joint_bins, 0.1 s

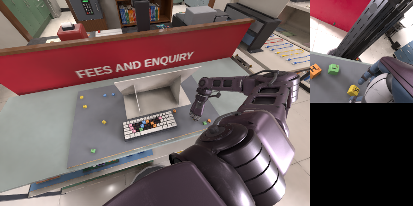R joints 27 84 -65 85 118 -76 -137, 246 -419 35, 0 0 -100, -56 83 0, 14, tips 13 21 105, 13 58 106, 5 37 62, -8 34 55, -18 33 50. Torso joints 664. Base. Head -34 54. Camera 111 -44 625, 49 -32 -81, -55 -83 0

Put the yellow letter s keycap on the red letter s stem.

128 127 128 127 128 128 127 46 128 128 128 128 128 128 128 128 128 128 128 128 128 128 128 128 128 128 128 128 128
